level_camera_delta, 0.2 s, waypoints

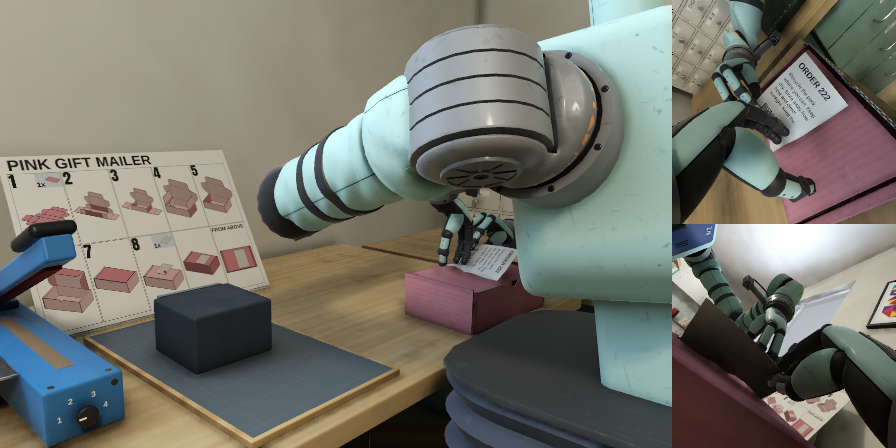R 248 219 999, -69 47 -55, -42 -88 -22, 0, tips 15 35 104, 18 44 105, 4 42 105. L 199 221 925, -11 99 -8, -62 -13 -77, 54, tips 13 -6 104, 18 -73 105, 3 -73 105. Base. Camera 1118, 0 17 98, 100 -1 0

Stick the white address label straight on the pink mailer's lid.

R500500500501501501500t502515494i499490496m500495497 L500502500500499500499t500499499m500501500
